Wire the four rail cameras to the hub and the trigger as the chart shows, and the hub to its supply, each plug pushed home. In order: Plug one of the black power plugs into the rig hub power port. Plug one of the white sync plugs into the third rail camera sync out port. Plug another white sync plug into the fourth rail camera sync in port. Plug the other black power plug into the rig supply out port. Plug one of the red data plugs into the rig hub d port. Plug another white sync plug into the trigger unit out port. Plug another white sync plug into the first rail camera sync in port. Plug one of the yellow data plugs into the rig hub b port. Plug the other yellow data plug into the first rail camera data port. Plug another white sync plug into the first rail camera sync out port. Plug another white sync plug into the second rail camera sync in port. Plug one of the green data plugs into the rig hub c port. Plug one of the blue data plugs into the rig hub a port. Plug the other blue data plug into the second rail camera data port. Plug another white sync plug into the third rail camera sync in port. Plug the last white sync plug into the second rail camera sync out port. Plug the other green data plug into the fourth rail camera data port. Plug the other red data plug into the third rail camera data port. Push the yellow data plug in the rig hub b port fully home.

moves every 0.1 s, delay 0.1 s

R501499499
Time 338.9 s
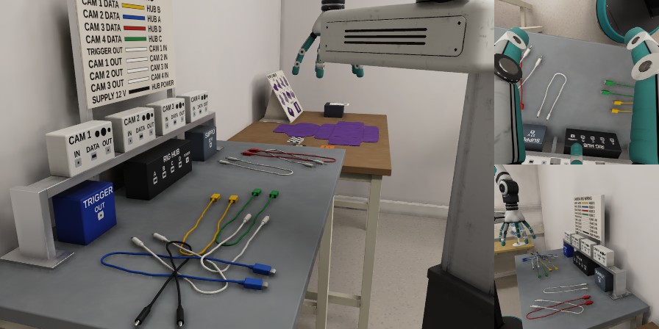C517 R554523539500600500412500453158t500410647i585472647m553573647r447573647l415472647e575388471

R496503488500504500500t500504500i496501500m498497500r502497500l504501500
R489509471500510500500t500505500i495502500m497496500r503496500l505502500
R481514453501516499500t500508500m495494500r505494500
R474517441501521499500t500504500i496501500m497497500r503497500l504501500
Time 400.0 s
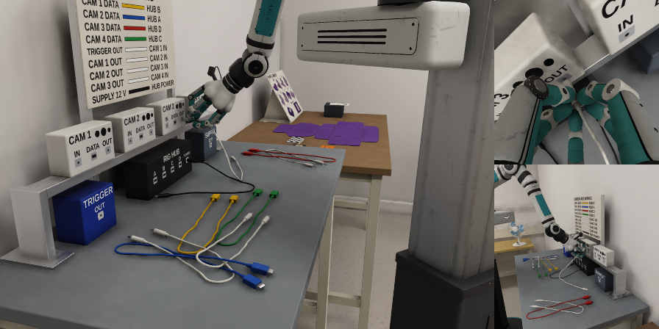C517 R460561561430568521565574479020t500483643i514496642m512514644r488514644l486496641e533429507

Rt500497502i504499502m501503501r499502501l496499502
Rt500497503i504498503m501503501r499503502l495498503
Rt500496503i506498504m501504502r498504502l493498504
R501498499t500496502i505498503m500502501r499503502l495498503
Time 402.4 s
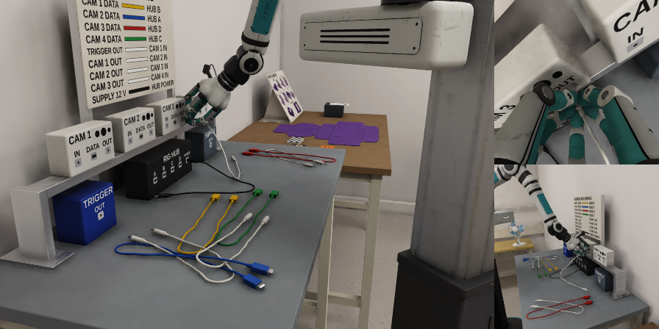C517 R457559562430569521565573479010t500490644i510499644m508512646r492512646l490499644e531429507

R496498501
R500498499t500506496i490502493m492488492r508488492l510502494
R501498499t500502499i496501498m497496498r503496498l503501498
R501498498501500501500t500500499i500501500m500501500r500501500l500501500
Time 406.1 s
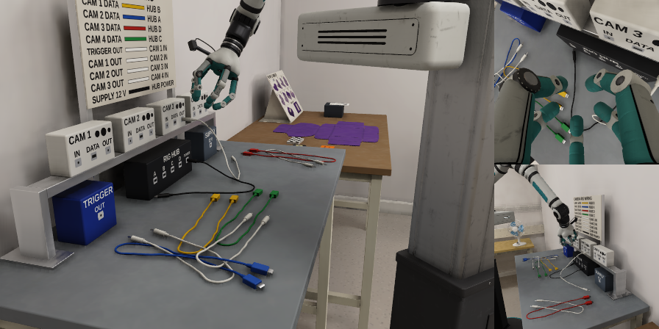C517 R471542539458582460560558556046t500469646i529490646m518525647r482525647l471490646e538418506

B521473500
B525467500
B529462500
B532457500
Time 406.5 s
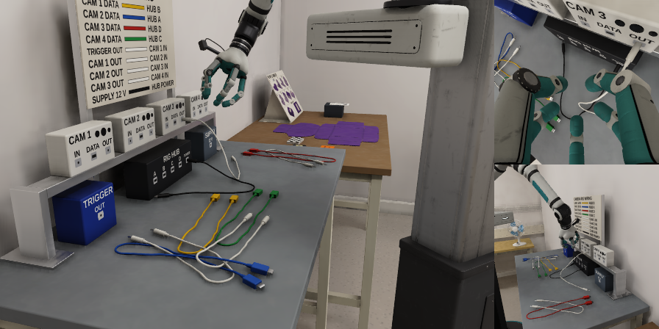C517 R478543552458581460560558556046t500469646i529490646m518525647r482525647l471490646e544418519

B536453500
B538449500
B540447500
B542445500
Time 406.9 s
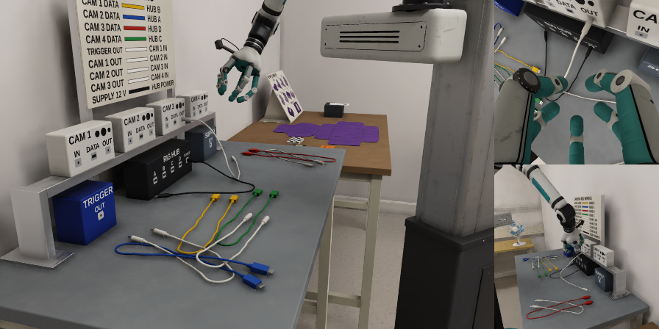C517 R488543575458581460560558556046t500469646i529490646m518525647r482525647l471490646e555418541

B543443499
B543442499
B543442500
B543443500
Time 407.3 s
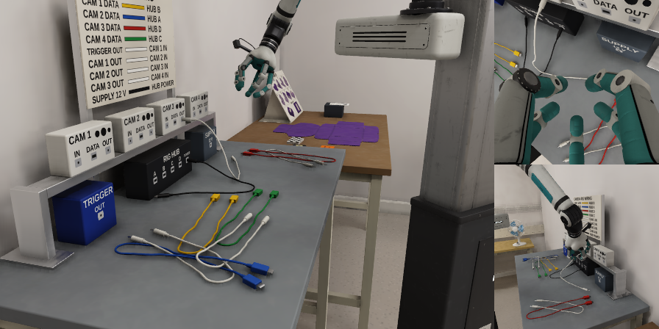C517 R501543603458581460560558555046t500469646i529490646m518525647r482525647l471490646e568418568

B541445500
B540448500
B538451500
B535454500
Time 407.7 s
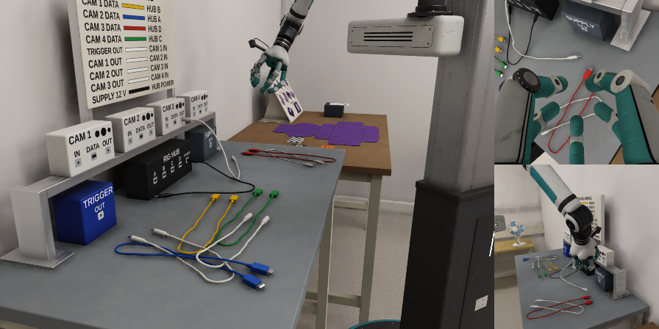C517 R514543629458581460560558555046t500469646i529490646m518525647r482525647l471490646e580418595

B531457500
B528462500
B524468500
B520474500
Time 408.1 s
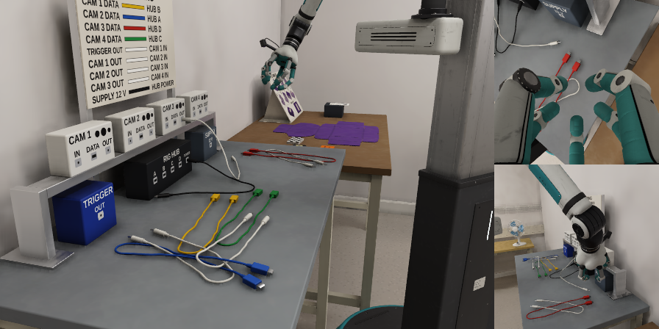C517 R524543650458581460560558555046t500469646i529490646m518525647r482525647l471490646e590418616

B516480500
B511486500
B506492500
hold
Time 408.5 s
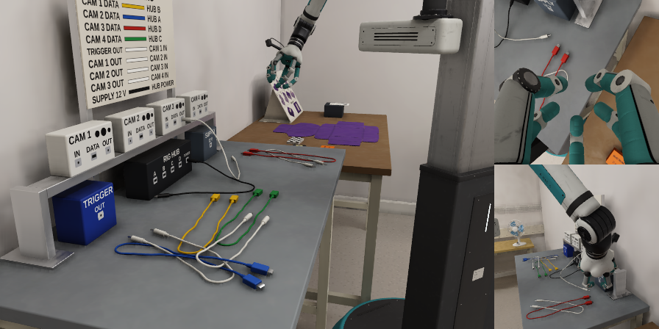C517 R529543661458581460560558555046t500469646i529490646m518525647r482525647l471490646e595418627

hold
hold
hold
hold
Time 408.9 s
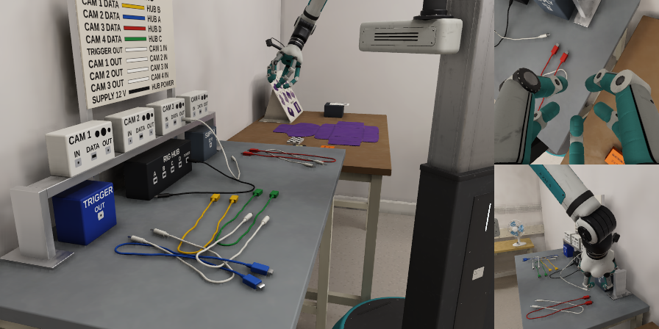C517 R529542661458581460560558556046t500469646i529490646m518525647r482525647l471490646e596418628

hold
hold
hold
R498502492502488499500t500498500i502500500m501501500r499501500l498499500
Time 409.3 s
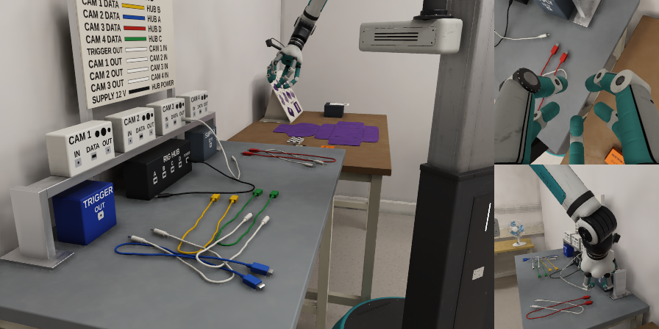C517 R529543662458581460560558555046t500469646i529490646m518525647r482525647l471490646e596418628

R495505483503475498500
R492509475505464497500r499501500
R493511470506457497500l499500500
R494512469507454497500
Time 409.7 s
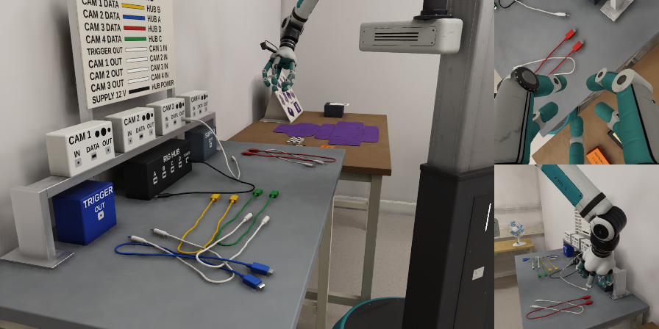C517 R527546654479585452534553578049t500468646i531490646m519526647r481526647l469490646e590422626

R496512470508454499500
R496511471508454500500
R496510472508454501500t500501500i499500500m500499500l501500500
R495511474507454503500t500503499i496501499m497496498r503496499l504501499
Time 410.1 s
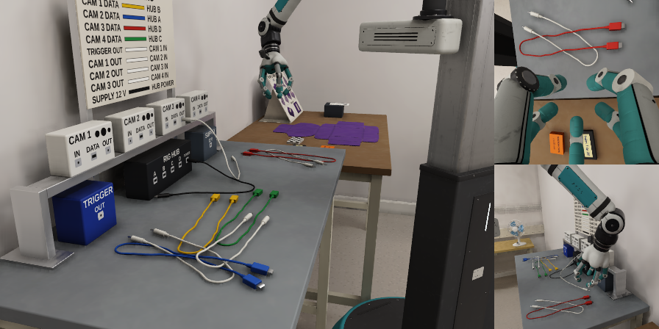C517 R525552641512591459475543587049t500467646i531490646m519526647r481526647l469490646e578427619

R495511475506454504500t500501500i499500500m500499500r500499500l501500500
R495512476506454505500
R494512477505454506500m501501501l499500501
R493512478503455507500r500501500
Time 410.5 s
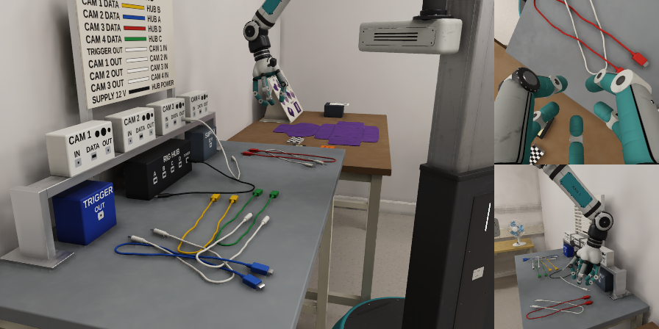C517 R523557632527595482422532553046t500469646i529491646m518525647r482525646l471490646e570426607

R491512479502455507500
R489513478501454507500
R487513476500453506500
R485514474499454506500
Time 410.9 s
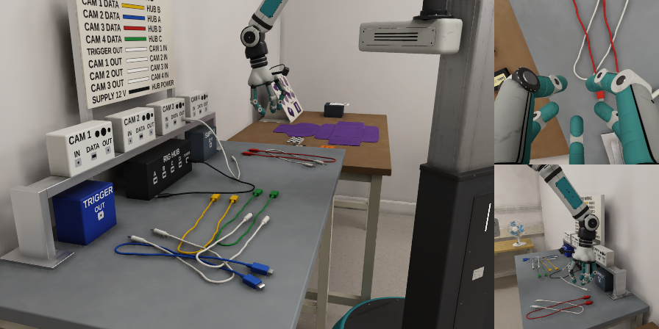C517 R518563623522597502403522491047t500469646i530490646m519525647r482525646l470490647e566424597

R483515474498454506500
R481515473497454505500
R479514471497453504500
R477514469496453503500
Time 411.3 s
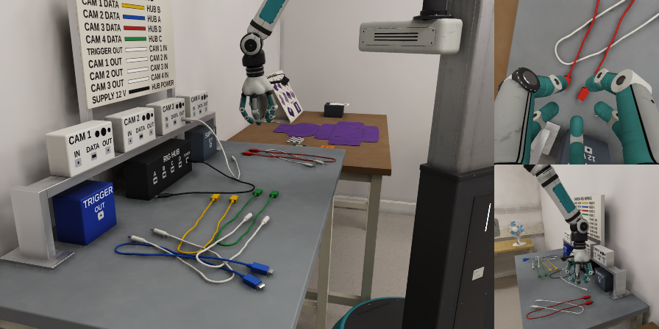C517 R509570612510599510431515430047t500469646i530490646m519525647r482525646l470490647e562426589

R475514468496454503500t500499500i501500500m500501499r499501500
R474518469495454502500
R475522471495455501500m500501500l499500500
R477529483496464501500
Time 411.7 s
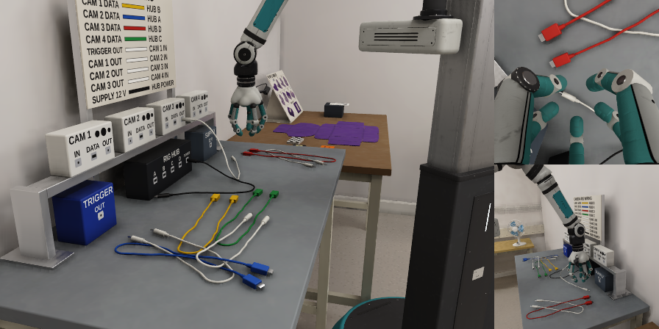C517 R497578598501600507492508401048t500468646i530490646m518526646r481526646l470490647e557432582

R480533496498476501500m501501500
R486528503499486501500
R492519504499494501500
R496510504500498501500
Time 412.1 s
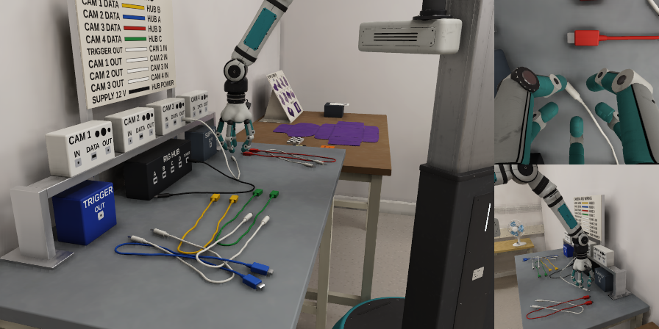C517 R489591596499600504524505403049t500468646i530490646m519526646r481526646l469490647e552446581

R499504502
R500501501
hold
R501499500500499500500
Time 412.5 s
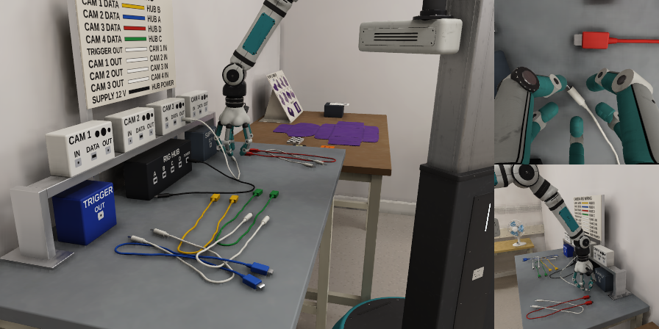C517 R488593597499600505525505403049t500468646i530490646m519527646r481526646l469490647e552450582

hold
hold
R500507496500499500500t500501500i499500500m500499500r501499500l502501499
R498514494500498500500t500504500i496501500m497496500r503496500l505502499
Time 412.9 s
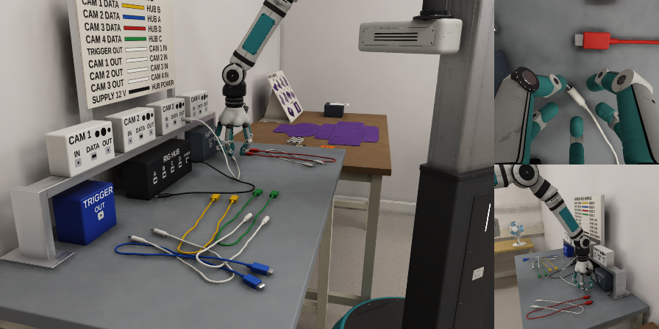C517 R488593597499600505526505404049t500468646i530490646m519527646r481526646l469490647e552450582

R499512495m495494500l505501500
R500504497t500504500i496501500m497497500r503496500l504501500
R502502499500500501500t500504500i496501500m497496500r503496500l504501500
R502501500t500504500i496501500m498496500r503496500l504501500
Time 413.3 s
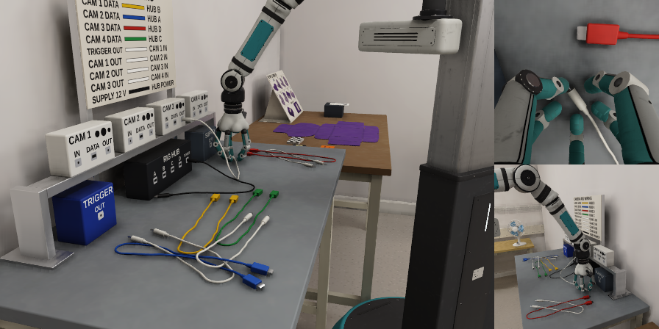C517 R487598595499600504528505404039t500472646i526491646m516522646r484522647l474492646e551455581

R501501502t500502500i498501500m499499500r501499500l501500500
R501501502m499499500r501499500l501500500
R501501502t500501500i499500500r500499500l501501500
Rm500499500
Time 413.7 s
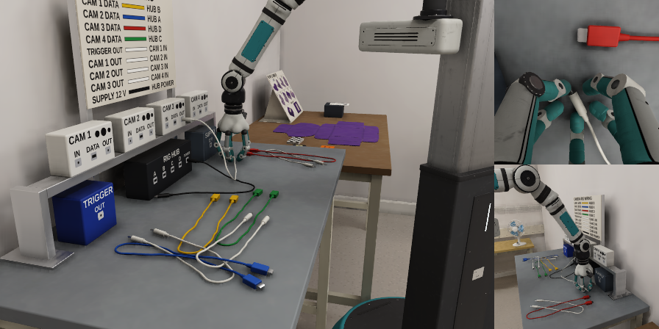C517 R487598596498600504528505404033t500475646i524492646m514520646r486520646l476492646e551456581

R502501501r500499500
Ri499500500m500499500r500499500l501500500
hold
hold
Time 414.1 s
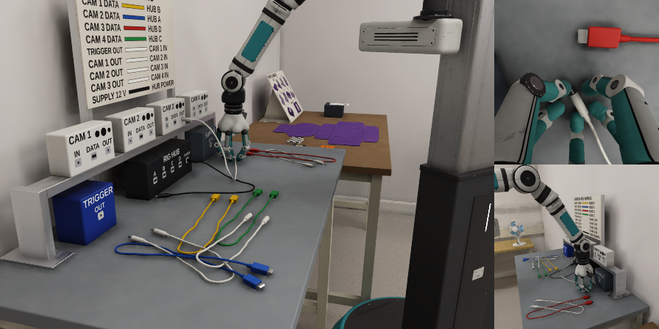C517 R487598596498600504528504404031t500476646i523492646m513519646r486519646l478493646e551456582

R501501501
hold
R501501502r500499500l501500500
R501501503
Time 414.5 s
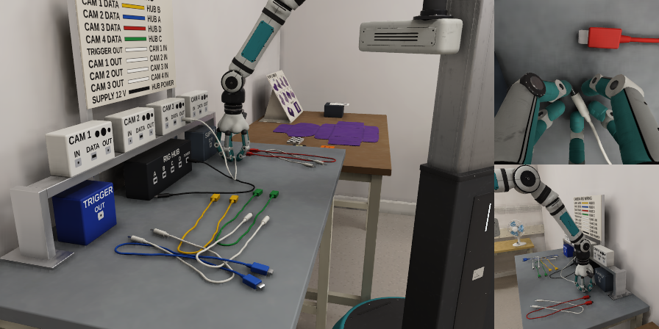C517 R487598596498600504528504404031t500476646i523492646m513519646r487519646l478493646e551456582

hold
hold
hold
R502501500501500500500
R502500500503500501500
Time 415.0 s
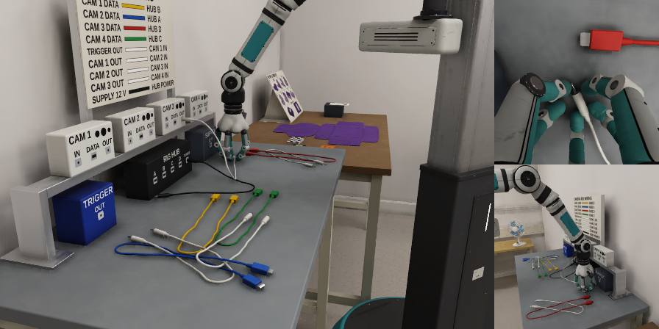C517 R487598597498600504528504404030t500476646i523492646m513519646r487518646l479493646e551456582

R502499499506500501500
R503498498510500503500i499501500
R503498497514500504500
R503498497516500505500t500501500
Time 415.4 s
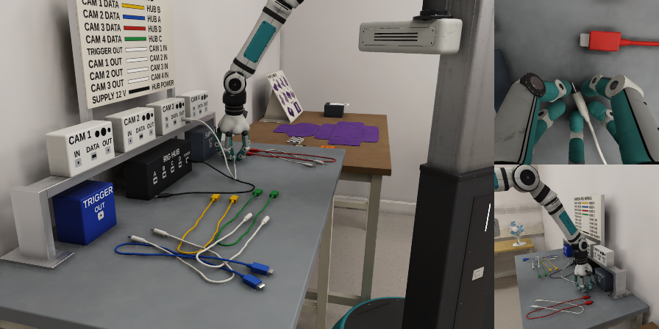C517 R487598597496599515527515405030t500476646i522493646m513518646r487518646l479493646e551454579

R502498496517500505500
R502498497517500505500
R502498497516500505500m500500501
R502499497516500505500l501500500
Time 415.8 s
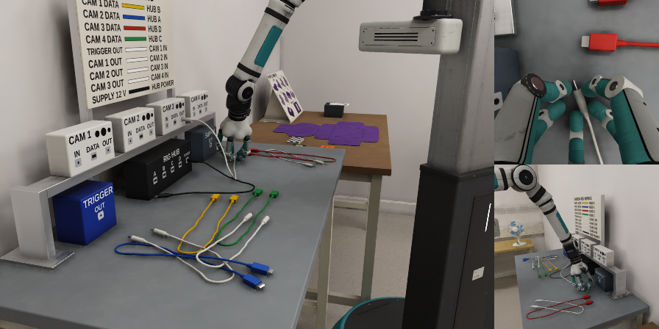C517 R487597596489592537526539411029t500477646i522493646m513518645r487517646l479493646e550453571

R501499497517500505500
R502499496517500505500i499500500r501500501
R502499497516500505500t500501500
R502499498510500503500m500501500
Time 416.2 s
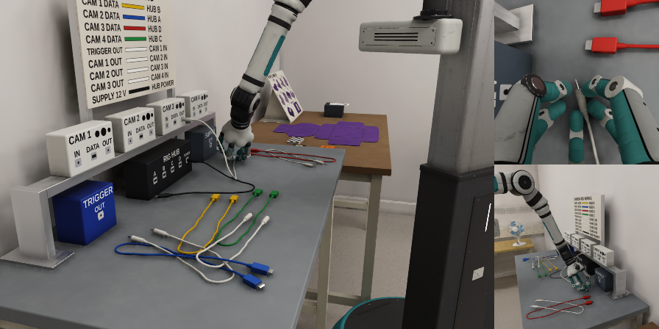C517 R487596595483580557522560423027t500477646i521493646m513517646r487517646l479493646e549457562

Rm500501500l501501500
Rt500501500i499500500r501500500
hold
hold
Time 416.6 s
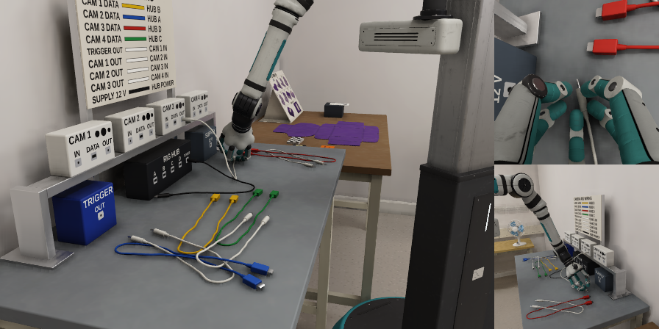C517 R487596595482576562521565427026t500478646i521493646m513517646r488516646l480494646e549459559

Rm499500501
R501499499t500503499i495502498m497496499r503496498l505501498
R501498498t500504498i494502497m496495498r504495497l506502497
R501496498t500505497i493502496m495494496r504494496l507502496
R502495498t500504499i495501498m496496498r503496498l505502498
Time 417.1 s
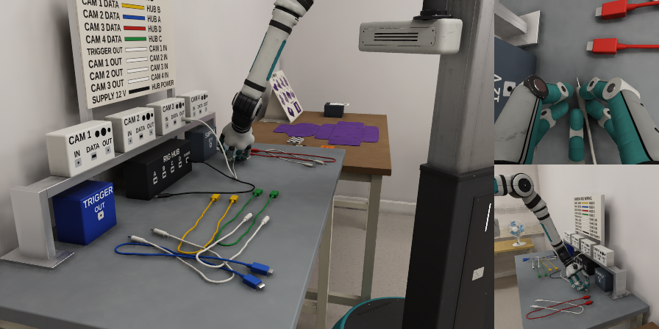C517 R487596595482576562521565427020t500481645i517495645m511514645r490514645l484495645e549460559

R502492498t500503499i496501498m496497497r504497498l504501498
R501489499i498501499m496498498l502501499
R501488500m496498498
R502490501
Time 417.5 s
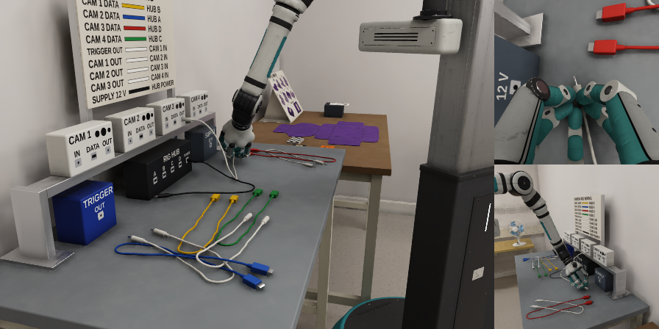C517 R487593594482576562521565427014t500485644i512496642m511511644r490510644l489496643e549457559

R501493501
hold
hold
hold
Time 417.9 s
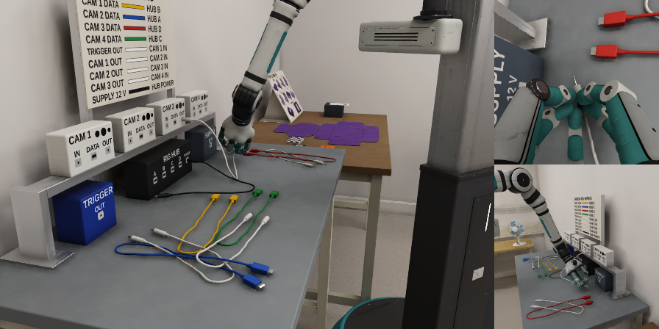C517 R487591594482576562521565427014t500485644i512496642m511511644r490510644l489496642e550454559

hold
hold
hold
R501504500496500499500
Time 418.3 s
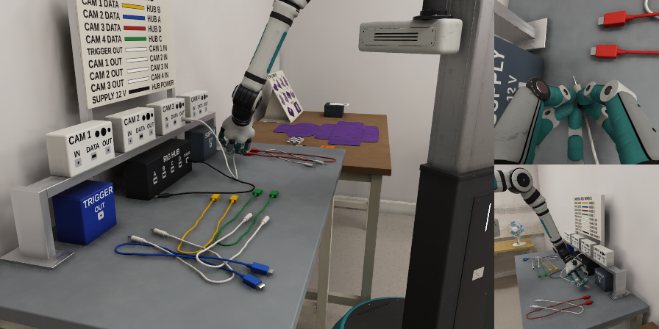C517 R487591594482576562521565427014t500485643i512496642m510511644r490510644l489496642e550454559

R501510501492500498500
R500511502491500498500
R500509501492500498500t500498501i502500502m498500500r502500500l498500501
R500504501t500500501i500500501m497499499r503499499l500500501
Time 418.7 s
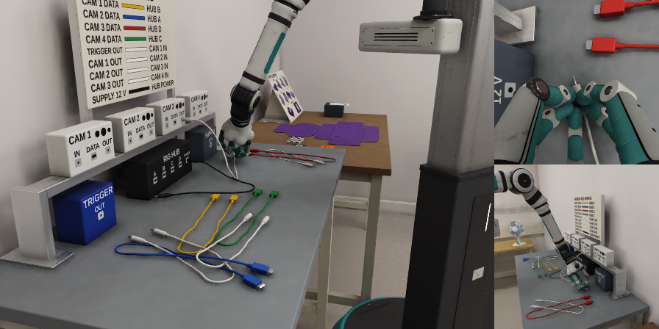C517 R487595595484583554523556421014t500485644i512496642m510511644r490510644l489496642e549455562

R501499503l500501500
R501495504499500500500t500498500i502499500m499501499r502501499l498500500
R501493505498500500500t500496501i505498502m500504501r500504501l495499502
R500490507491500497500t500491502i511497503m504509502r496509502l489497503
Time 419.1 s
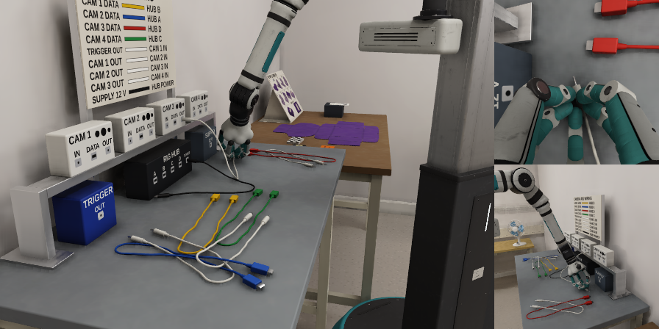C517 R487595596485585551523553419016t500484644i513495643m511512644r490511644l487496643e549455564

R499489508484500495500t500489502i513496503m506512502r493512502l487496503
R498490507481500495500t500488501i513496502m508512502r491513502l486495502
R500496504483500495500t500491501i510497501r494509501
R500498501485500496500t500495500
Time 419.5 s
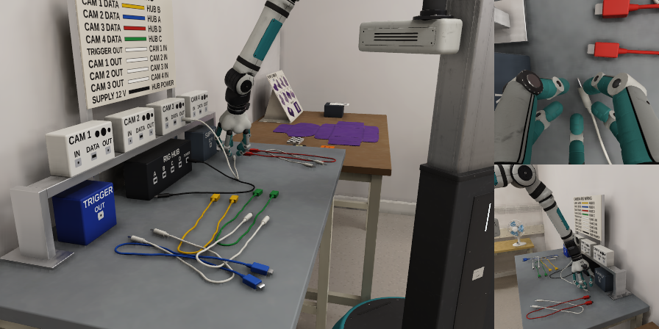C517 R486592598491594532526533409043t500471646i527491647m517524646r483524646l473491646e551449572

R501499500485500496500r499501500l497499500
R501499499486500496500
R502500499488500497500
R501499499491500498500
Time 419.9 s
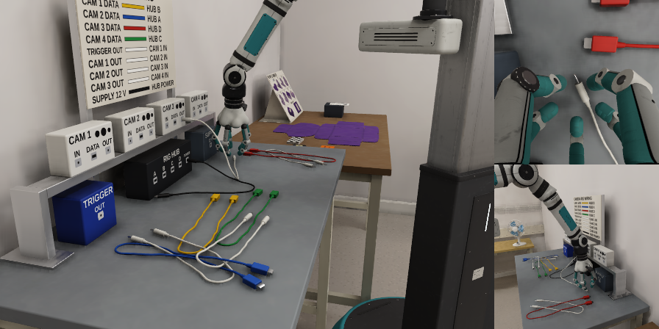C517 R486593598497599512527512405049t500468646i531490647m519527647r481526647l469490646e551450579

R501499500494500499500
R501499499
hold
hold
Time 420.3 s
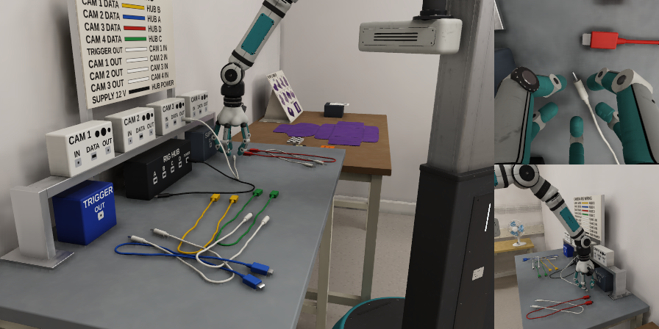C517 R486593597498600505527505404049t500468646i531490647m519527647r481526647l469490646e552451582

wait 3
R502499500
hold
hold
R504501501500507499500i499500500m499498500
R506504501500514499500t500504500i495501500m497496500r503496500l504501500
